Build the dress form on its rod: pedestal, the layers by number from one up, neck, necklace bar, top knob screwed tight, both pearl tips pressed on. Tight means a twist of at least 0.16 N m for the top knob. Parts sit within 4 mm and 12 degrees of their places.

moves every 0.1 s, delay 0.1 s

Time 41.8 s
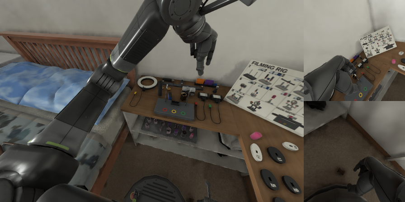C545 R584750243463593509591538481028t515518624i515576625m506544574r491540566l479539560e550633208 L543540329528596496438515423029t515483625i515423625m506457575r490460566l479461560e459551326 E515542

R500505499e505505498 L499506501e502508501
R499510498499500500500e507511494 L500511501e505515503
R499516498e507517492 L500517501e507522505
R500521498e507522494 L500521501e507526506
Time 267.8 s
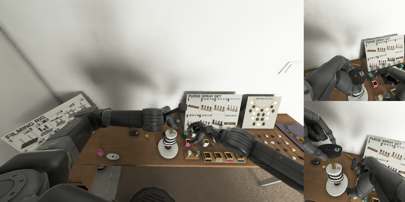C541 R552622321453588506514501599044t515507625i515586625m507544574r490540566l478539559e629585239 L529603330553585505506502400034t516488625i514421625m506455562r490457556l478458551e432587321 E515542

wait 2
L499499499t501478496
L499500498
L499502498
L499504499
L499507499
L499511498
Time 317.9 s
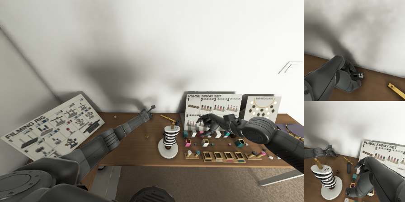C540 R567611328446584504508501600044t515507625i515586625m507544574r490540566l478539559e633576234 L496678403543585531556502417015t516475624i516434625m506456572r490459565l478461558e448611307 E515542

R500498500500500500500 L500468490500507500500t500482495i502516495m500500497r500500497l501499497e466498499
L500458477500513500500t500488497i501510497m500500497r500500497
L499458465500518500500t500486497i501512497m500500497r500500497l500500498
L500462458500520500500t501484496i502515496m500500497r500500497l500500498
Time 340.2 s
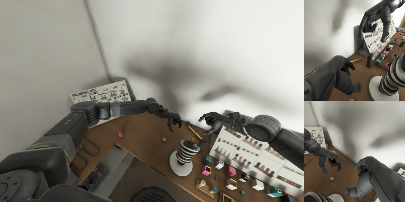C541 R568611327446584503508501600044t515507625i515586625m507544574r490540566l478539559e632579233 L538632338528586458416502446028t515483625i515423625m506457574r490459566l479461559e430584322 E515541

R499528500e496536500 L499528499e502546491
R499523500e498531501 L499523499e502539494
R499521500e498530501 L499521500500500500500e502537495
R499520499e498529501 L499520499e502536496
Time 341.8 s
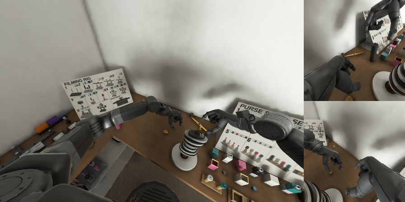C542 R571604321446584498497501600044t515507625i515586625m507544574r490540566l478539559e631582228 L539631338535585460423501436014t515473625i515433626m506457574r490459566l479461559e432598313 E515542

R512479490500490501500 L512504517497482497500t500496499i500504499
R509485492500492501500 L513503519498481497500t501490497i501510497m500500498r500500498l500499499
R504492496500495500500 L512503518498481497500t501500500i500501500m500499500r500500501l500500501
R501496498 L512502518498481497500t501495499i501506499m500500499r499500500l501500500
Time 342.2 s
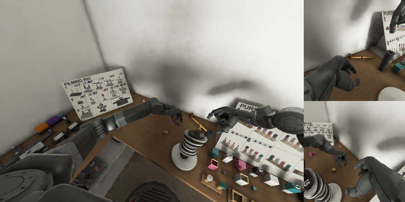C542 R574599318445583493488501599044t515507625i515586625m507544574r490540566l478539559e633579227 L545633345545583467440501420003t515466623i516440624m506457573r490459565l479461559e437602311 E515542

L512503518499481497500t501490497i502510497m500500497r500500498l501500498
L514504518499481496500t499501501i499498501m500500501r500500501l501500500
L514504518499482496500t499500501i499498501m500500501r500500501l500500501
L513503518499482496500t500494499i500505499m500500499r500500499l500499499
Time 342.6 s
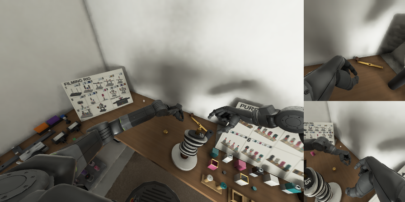C542 R574599318446584493488501599044t515507625i515586625m507544574r490540566l478539559e633579227 L551634352557579478462501408001t515464624i516441625m506456573r490460566l479461559e443606308 E515542

L513504518499481497500t500504501i500497501m500500501r500500501l500500501
L513504518499481496500l500500501
L513504518500481496500i499493502
L513503518500481496500
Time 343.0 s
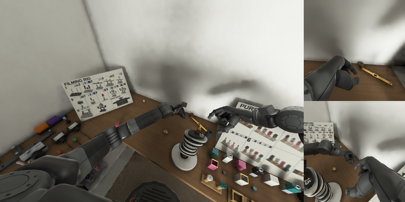C542 R574599318446584493488501599044t515507625i515586625m507544574r490540566l478539559e632579227 L557636360564576492486501401005t515467624i516439625m506456574r490460566l479461560e453611304 E515542

L514503518501481497500
L515503519501481497500e533501491
L515503518501482497500e533498493
L513502516501483496500e529494496
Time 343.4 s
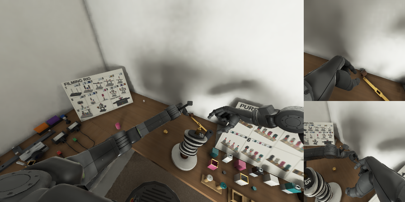C542 R574599318446584493488501599044t515507625i515586625m507544574r490540566l478539559e632579227 L563638368568573509512501401006t515468625i516439626m506456574r490460566l479461560e466612301 E515541

L510502512501487497500e522493498
L506501508501491498500e515493501
L502500504500495499500e508497501
L500499501e504499501
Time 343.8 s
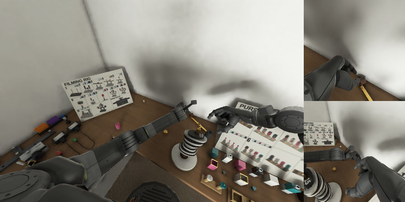C542 R574599318446584493488501599044t515507625i515586625m507544574r490540566l478539559e632579227 L566639372568571519525501403006t515468625i516439626m506456574r490460566l479461560e472610300 E515541

hold
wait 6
R498499500
hold
hold
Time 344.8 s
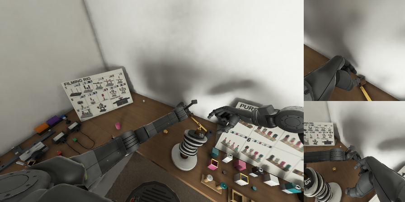C542 R574599318446584493488501599044t515507625i515586625m507544574r490540566l478539559e632579227 L566639372568571519526501403006t515468625i516439626m506456574r490460566l479461560e472609300 E515542

hold
L505505500499496499500e509495501
L511511501498492498500e518490501
L516515501497490498500e527485501
R499499499 L517516501496489498500e530484499
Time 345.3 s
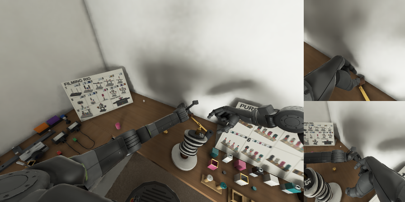C542 R574599318446584493488501599044t515507625i515586625m507544574r490540566l478539559e632579227 L570643373568570523534498406006t515468625i516439626m506456574r490460566l479461560e478606301 E515542

L513515500497491498500e526486498
L507513500e518490498
L502511500e510493500
L500509500e507494501
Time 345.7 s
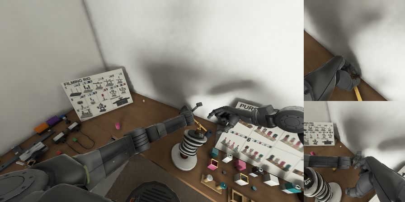C542 R574599318446584493488501599044t515507625i515586625m507544574r490540566l478539559e632579227 L574648373567570526541495409006t515468625i516439626m506456574r490460566l479461560e485602300 E515542

hold
hold
L499500499
Lt500499500
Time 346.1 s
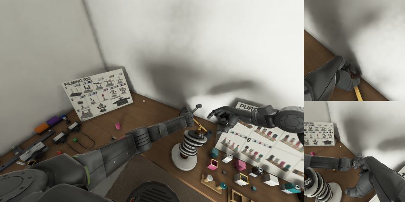C542 R574599318446584493488501599044t515507625i515586625m507544574r490540566l478539559e632579227 L575650374567570526541495409007t515469625i516438626m506456574r490460566l479461560e486601300 E515542

Lt499499500
hold
Lt499498499
L498499499
L495499497500499500500i500501499
L491499496e489504504
L489499495e484505507
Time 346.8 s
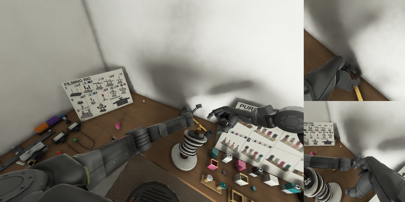C542 R574599318445584493488501599044t515507625i515586625m507544574r490540566l478539559e632579227 L574650373567570527542495409006t515468624i516438625m506456574r490460566l479461560e484603301 E515542

L487499495e482505507
L487499494t500493498i501507498m500500499r500500498l500500499e482505506
L487498494t501486496i502513496m500500497r500500497l500500497e483503505
L487499494t502481494i503517494r500500497l501500497e483502505
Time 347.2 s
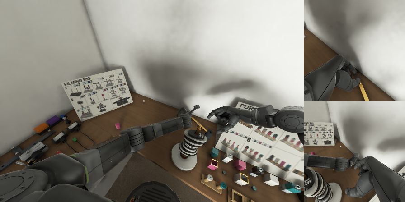C542 R574599318446584493488501599044t515507625i515586625m507544574r490540566l478539559e632579227 L569650371567570527542495409001t516465623i516442624m506456573r490460565l478461559e476604304 E515542

L487500494t500489497i501509497m500500497r500500497e484503504
L486502493t499496499i500504499m500500497r500500497l501499498
L486503493t498499500i500501500m500500497r500500497l500500498
L487503493i500501500m500500497l500500498
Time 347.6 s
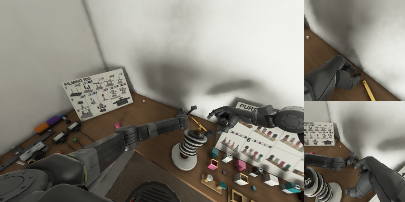C542 R574599318446584493488501599044t515507625i515586625m507544574r490540566l478539559e632579227 L564650369567570527542495409000t517462623i516444624m506456570r490460562l479460556e470606305 E515542

L488500494i500501500m500500497r500499498l500499498
L488498495t499507502i499494502m500500503r500500503l500500503
L490497496
Ll500501502
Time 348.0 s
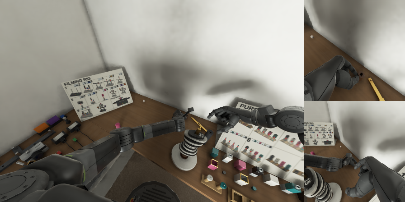C542 R574599318446584493488501599044t515507625i515586625m507544574r490540566l478539559e632579227 L559650366566570527542495409003t515466624i516440625m507456570r490460563l479461557e464608304 E515542

Lm500500502r500500502l500500502
L499499500t500501500m500500502r500500502
Lm500500502
Lm500500502r500500502l500500501
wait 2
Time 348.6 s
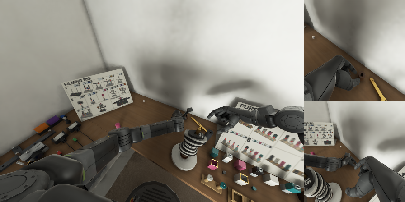C542 R574599318446584493488501599044t515507625i515586625m507544574r490540566l478539559e632579227 L559650366567570527542495409006t515468625i516439626m507456574r490460566l478461559e464608304 E515542

Lt500504500i499495500
Lt500510500i499490500
Lt500510500i499490500
hold
hold
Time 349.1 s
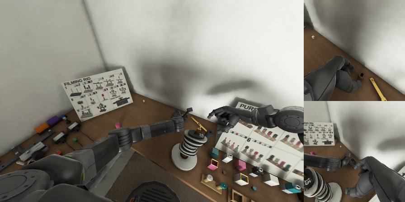C542 R574599318446584493488501599044t515507625i515586625m507544574r490540566l478539559e632579227 L559650366566570527542495409020t515478625i515429626m507456574r490460566l478461559e464608304 E515542

hold
hold
L499499499
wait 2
L499499499500501502500
L500498500499503506500
L502497501499505510500
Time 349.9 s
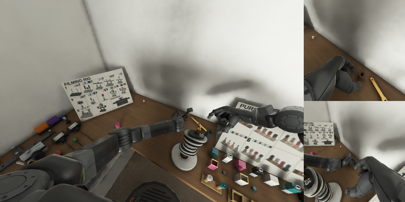C542 R574599318446584493488501599044t515507625i515586625m507544574r490540566l478539559e632579227 L559650366565572525540496409022t515479625i515428626m507456574r490460566l478461559e464608305 E515542

L504496502499507514500
L507498503499507514500e517482510
L510500504498506511500e521480509
L511501505498504509500e522481506
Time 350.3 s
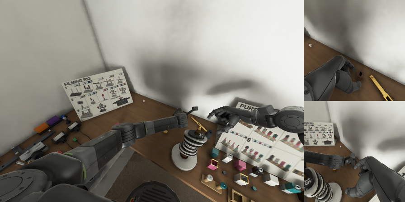C542 R574599318446584493488501599044t515507625i515586625m507544574r490540566l478539559e632579227 L561651367553583519532501405022t515479625i515428626m507456574r490460566l478461559e470601308 E515542

L510501504498503507500e521484504
L507501503499502505500e516489502
Le508494501
hold
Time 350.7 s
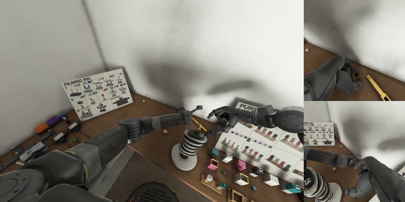C542 R574599318446584493488501599044t515507625i515586625m507544574r490540566l478539559e632579227 L564651368547587516529501404022t515479625i515428626m507456574r490460566l478461559e476597309 E515542

hold
hold
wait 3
Lt500493500i500506500
hold
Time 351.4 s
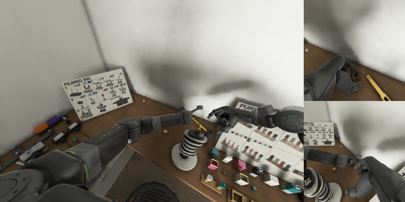C542 R574599318446584493488501599044t515507625i515586625m507544574r490540566l478539559e632579227 L564651369547587516529501404017t515475625i515431626m507456574r490460566l478461559e476597310 E515542

Lt500493500i500507500
Lt500494500i501507500
Lt500499499i500503499
Lt500492497i501509497m500500499r500500499l501500499
Lt501484495i502516495m500500497r500500497l501500497
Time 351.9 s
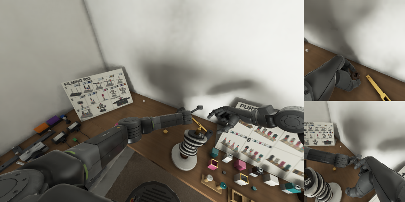C542 R574599318446584493488501599044t515507625i515586625m507544574r490540566l478539559e632579227 L564651369547587516529501404012t515472624i515435625m507456574r490460566l479461559e476597310 E515542

Lt502478493i503519493
Lm500500497r500500497l501500497
Lm500500497r500500497l500500498
Li503519494m500500497l500500498
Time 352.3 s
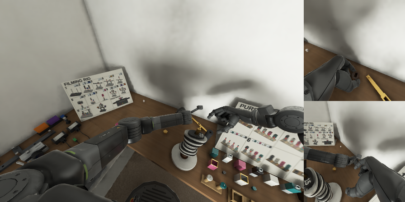C542 R574599318446584493488501599044t515507625i515586625m507544574r490540566l478539559e632579227 L564651369547587516529501404010t515471624i515436625m507456570r491460562l479461556e476597310 E515542

Lm500500497r500500497l500500498
hold
Lt502480494m500500497r499500497l500499498
L499495500
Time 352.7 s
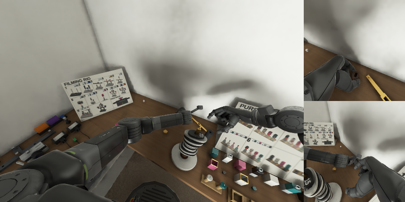C542 R574599318446584493488501599044t515507625i515586625m507544574r490540566l478539559e632579227 L564651369547587516529501404010t515471624i515436625m507456567r490460559l479460553e476597310 E515542

L499487500m500500497r500499498l500499498e498491507
L499481500e496484512
L498480499e496482513
L499486499m500499498r500499499l500499499e498486509
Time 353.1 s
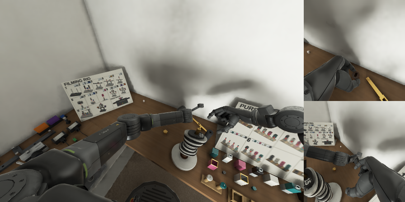C542 R574599318446584493488501599044t515507625i515586625m507544574r490540566l478539559e632579227 L564646369547587516529502404010t515471624i515436625m507456564r490459557l479459551e475592313 E515542

L499492500
L499497500
Lr499499499
hold
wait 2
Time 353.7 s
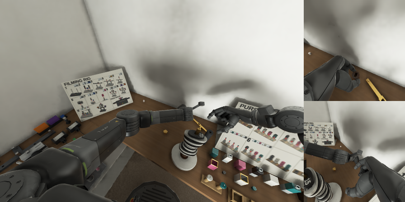C542 R574599318446584493488501599044t515507625i515586625m507544574r490540566l478539559e632579227 L564644369547587516529501404010t515471624i515436625m507455562r490458556l478458551e475590314 E515542

hold
L497485498500505500500
L495470497500511500500
L493456496500516500500e472481518
L493450494500519500500e471476519
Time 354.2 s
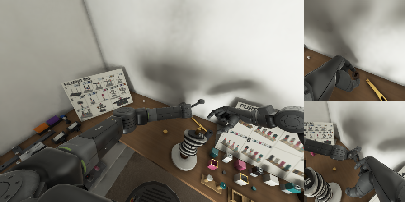C542 R574599318445584493488501599044t515507625i515586625m507544574r490540566l478539559e632579227 L563635368549587510517501402010t515471624i515436625m507455562r490458556l478458551e468587319 E515542

L493446494500520500500e472473518
L493445493500521500500e474472515
L493446492500521500500e476471513
L493446491500521499500e479471511
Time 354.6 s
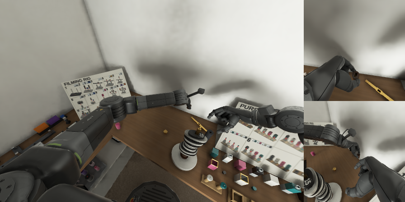C542 R574599318445584493488501599044t515507625i515586625m507544574r490540566l478539559e632579227 L560611364549587495486502401010t515471624i515436625m507455562r490458556l478458551e457576325 E515541

L493448489500521499500
L493447487499521500500
L492450483499521500500
L491451480500521500500
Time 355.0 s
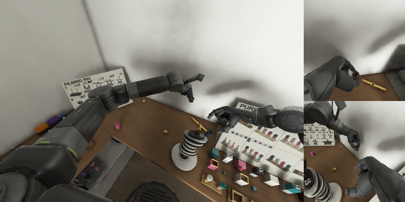C542 R574599318445584493488501599044t515507625i515586625m507544574r490540566l478539559e632579227 L558594360547587482462502407010t515470624i515436625m507455562r490458556l478458551e450565328 E515542

L491455476500521500500
L491458474500520500500
L492464468499520500500e492484501
L491470462500520500500
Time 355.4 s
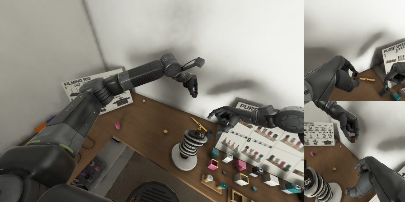C542 R574599318445584493488501599044t515507625i515586625m507544574r490540566l478539559e632579227 L554577349540587470438502422010t515470624i515436625m507455562r490458556l478458551e447559329 E515542

L491477456500521500500
L490483452500521500500
L491490451499521500500
L491496451499521500500
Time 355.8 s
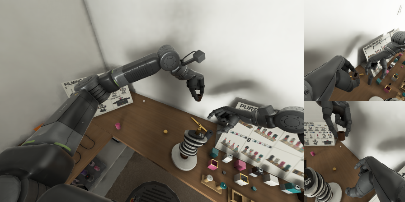C542 R574599318446584493488501599044t515507625i515586625m507544574r490540566l478539559e632579227 L551570331530587461418502442010t515470624i515436625m507455562r490458556l478458551e444558329 E515542

L492500452499520500500
L492501454499519500500e501505500
L494502462500516500500
L495502472500512500500
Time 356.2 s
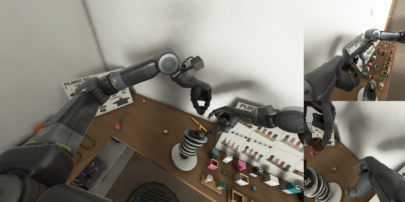C542 R574599318446584493488501599044t515507625i515586625m507544574r490540566l478539559e632579227 L548571312518587454406502467008t515469624i515437625m507455562r490458556l478458551e444559329 E515542

L497501485500507500500
hold
hold
hold
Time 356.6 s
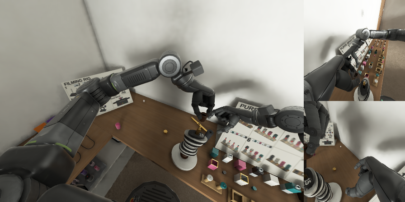C542 R574599318446584493488501599044t515507625i515586625m507544574r490540566l478539559e632579227 L547571310516587453404502471008t515469624i515437625m507455562r490458556l478458551e445560329 E515542

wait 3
L497499495
L495499489500501500500
L493500485
L493500484500501500500
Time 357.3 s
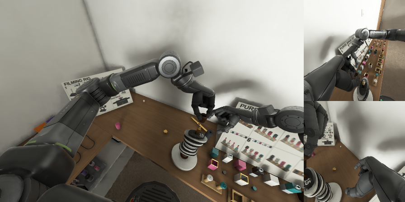C542 R574599318446584493488501599044t515507625i515586625m507544574r490540566l478539559e632579227 L546571307515587453404502472008t515469624i515437625m507455562r490458556l478458551e444560328 E515542

L494502487500501500500
L496504491
L497506495
L498507498
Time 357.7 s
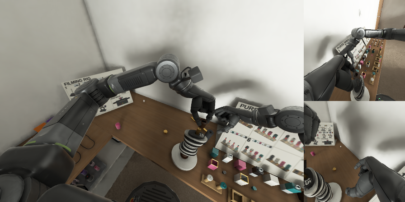C542 R574599318446584493488501599044t515507625i515586625m507544574r490540566l478539559e632579227 L545573303515587453404501472008t515469624i515437625m507455562r490458556l478458551e443562328 E515542

L499507499
L499506500
L499503499
hold
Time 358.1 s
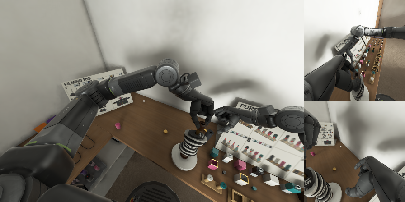C542 R574599318446584493488501599044t515507625i515586625m507544574r490540566l478539559e632579227 L545576303515587453404501472008t515469624i515437625m507455562r490458556l478458551e442563328 E515542

hold
hold
L498500499
L498501499
L499502499
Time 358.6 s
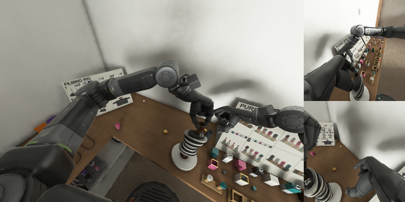C542 R574599318446584493488501599044t515507625i515586625m507544574r490540566l478539559e632579227 L545576303515587453404501472008t515469624i515437625m507455562r490458556l478458551e442564328 E515542

L499504499
L499505499
L499504499
hold
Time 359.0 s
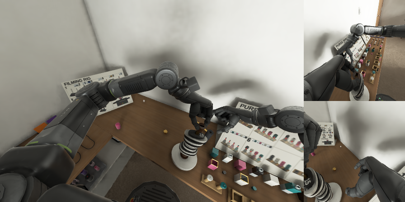C542 R574599318446584493488501599044t515507625i515586625m507544574r490540566l478539559e632579227 L545578303515587453404501472008t515469624i515437625m507455562r490458556l478458551e442565328 E515542

hold
hold
L498508499
L498517499
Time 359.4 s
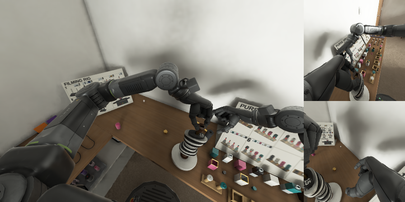C542 R574599318446584493488501599044t515507625i515586625m507544574r490540566l478539559e632579227 L545580303515587453404501472008t515469624i515437625m507455562r490458556l478458551e442565328 E515542

L498521499
L499516498
hold
L499502498
